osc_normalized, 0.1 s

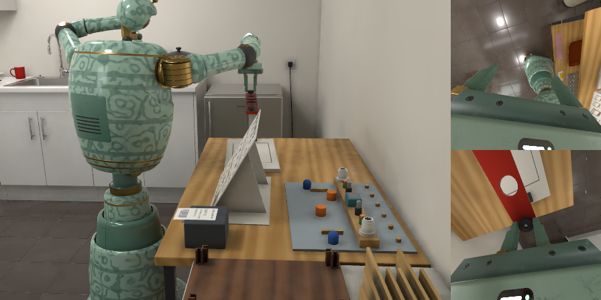R 620 -219 265, 0 0 -100, -36 93 0, 29. L 393 296 369, 0 0 -100, 0 -100 0, 110. Base. Camera -1246 -1285 609, 80 52 -28, 54 -84 -2

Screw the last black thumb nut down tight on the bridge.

[0.000, 0.000, 0.000, 0.000, 0.001, -0.153, 1.00, 0.000, 0.000, 0.000, 0.000, 0.000, 0.000, -1.00, 0.000, 0.000, 0.000]
